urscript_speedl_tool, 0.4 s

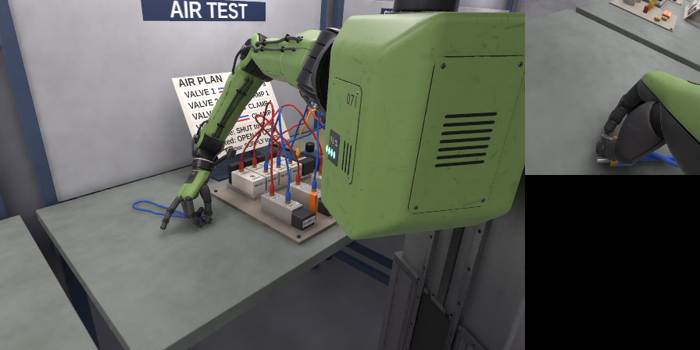R -163 497 844, 22 96 -16, -64 1 -77, 0, tips 19 33 125, 19 60 125, 6 33 91, -18 144 97. Base. Camera 1361, 0 39 92, 100 0 0

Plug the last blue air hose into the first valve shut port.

speedl(in_tool([0.000, 0.000, 0.000, 0.00, 0.00, 0.00]), a=5)
rq_move(253)
set_thumb([0.004, 0.024, -0.008])
set_index([0.003, 0.031, 0.000])
set_middle([0.000, 0.000, 0.000])
set_ring([0.000, 0.000, 0.000])
set_base([0.000, 0.000, 0.000])
